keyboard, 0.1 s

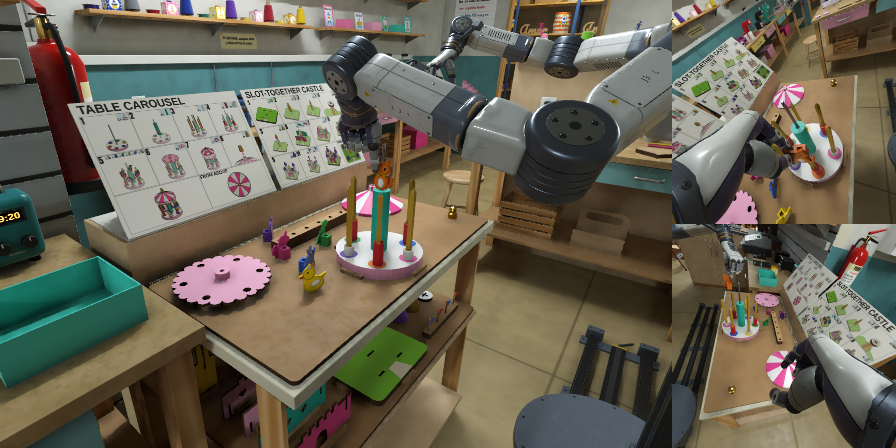R 328 109 1292, 13 92 -36, -93 -1 -36, 21, tips 15 22 124, 15 72 125, 6 43 74, -10 41 66, -21 39 59. L 77 202 779, 20 98 6, 2 6 -100, 0, tips 15 -39 124, 20 -51 126, 6 -45 63, -10 -43 56, -22 -42 51. Base. Camera 471, 0 39 92, 100 0 0

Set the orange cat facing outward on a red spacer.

R> x1 L> f1
